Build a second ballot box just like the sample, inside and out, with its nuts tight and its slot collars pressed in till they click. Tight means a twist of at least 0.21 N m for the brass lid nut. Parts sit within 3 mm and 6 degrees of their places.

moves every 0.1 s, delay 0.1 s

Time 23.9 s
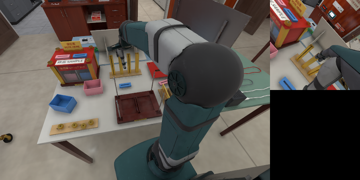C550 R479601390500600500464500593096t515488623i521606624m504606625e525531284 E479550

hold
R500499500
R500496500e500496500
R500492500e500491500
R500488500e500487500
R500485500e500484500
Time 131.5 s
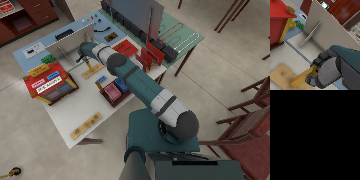C566 R400689399498600498432500573021t515526625i521562626m504562626e482602325 E500566

Rt501507498i499495498m500499499
Rt501514496i499492496m500497498
Rt501518495i499489496m501495498
hold
R501498500i500488496m500495498
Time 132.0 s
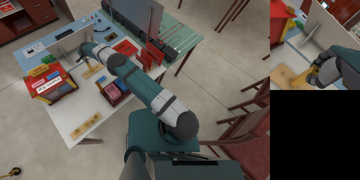C566 R400689399498600498432500573019t515527624i521561625m504562625e482602325 E500566

R501491500
R500482500
R500472500
R500464500
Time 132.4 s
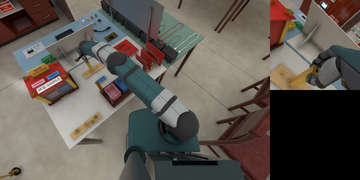C566 R400685399498600498432500573019t515527624i522561625m504562625e482597324 E500566

R500455500
R501449500
R501446500
R501445499
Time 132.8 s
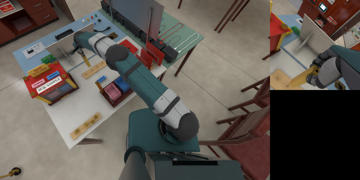C566 R400665399497600498432500573019t515527624i522561625m504562625e485585322 E500566

R503445494
R506448487500499500500
R512457475500498500500
R519470463500498500500
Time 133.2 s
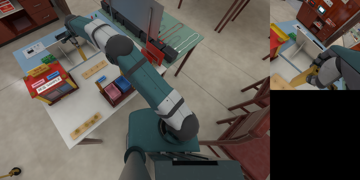C566 R401644396497600498431499573019t515527624i522561625m504562625e488573318 E500566

R523483456500498500500
R525493452499497499500
R526499451499497499500
R528500452499497499500
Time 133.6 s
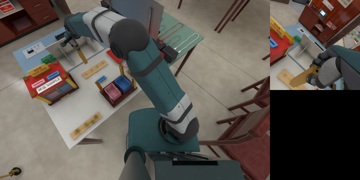C566 R412636376497600498428499570019t515527624i522561625m504562625e499548303 E500566

R529500452499497499500
R530500453499497499500t503517495
R531500454499497499500
R531500454499497499500
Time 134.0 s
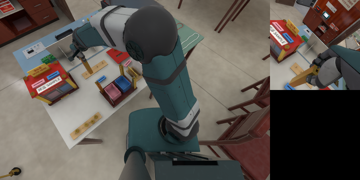C566 R425636355497600498425499567019t515527624i522561625m504562625e511536291 E500566

R532500455499497500500
R533500456500497500500
R534500456499497499500
R535500457499497499500
